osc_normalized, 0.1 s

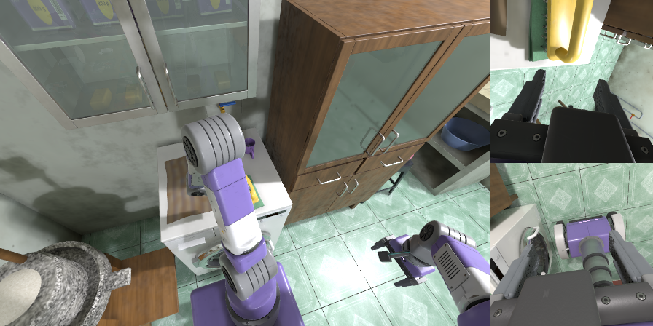R 450 76 183, 0 0 -100, 0 -100 0, 94. L 93 463 147, 66 8 -75, 74 8 67, 66. Camera -9 71 862, 18 59 -79, 96 -29 0

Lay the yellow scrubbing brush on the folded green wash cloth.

[0.000, 0.000, 0.000, 0.000, 0.000, 0.000, -1.00, -0.030, -0.052, 0.029, 0.000, 0.000, 0.000, -0.99]
